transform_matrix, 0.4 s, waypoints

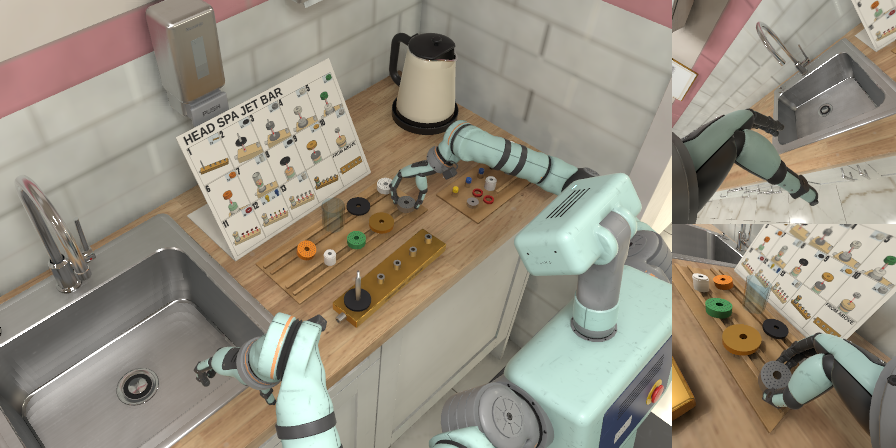R 601 -161 29, -14 32 -94, 93 37 -1, 34, tips 13 15 104, 20 62 105, 5 62 105. L 356 478 272, 0 1 -100, -91 -42 -1, 81, tips 13 10 103, 18 -89 104, 3 -90 105. Base. Camera -89 690 1118, 50 -46 -73, -68 -73 -1
right matrix: -0.348 0.927 -0.138 0.601 0.870 0.375 0.321 -0.161 0.349 -0.008 -0.937 0.029; gripper: 0.034; thumb: 0.013 0.015 0.104; index: 0.020 0.062 0.105; middle: 0.005 0.062 0.105
left matrix: 0.419 -0.908 0.004 0.356 -0.908 -0.419 0.007 0.478 -0.004 -0.007 -1.000 0.272; gripper: 0.081; thumb: 0.013 0.010 0.103; index: 0.018 -0.089 0.104; middle: 0.003 -0.090 0.105
base: 0.000 0.000 0.000

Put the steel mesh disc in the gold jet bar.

right matrix: -0.412 0.897 -0.159 0.588 0.842 0.442 0.311 -0.123 0.349 -0.006 -0.937 0.067; gripper: 0.019; thumb: 0.014 0.032 0.101; index: 0.019 0.053 0.104; middle: 0.005 0.053 0.103
left matrix: 0.419 -0.908 0.005 0.356 -0.908 -0.419 0.007 0.478 -0.004 -0.007 -1.000 0.272
